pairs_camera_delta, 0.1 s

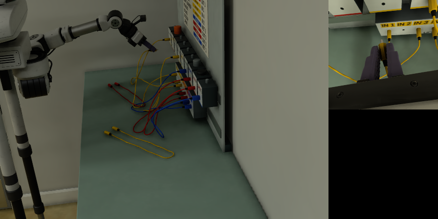R -55 -282 2131, 72 50 48, 30 40 -87, 13. Base. Camera 871, -6 -90 -43

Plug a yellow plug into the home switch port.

position x=+31 y=+0 z=+7 rotation rx=+1.3 ry=+8.8 rz=+0.0 grip=-13 | base forward=+0 left=+0 turn_left=+0.0
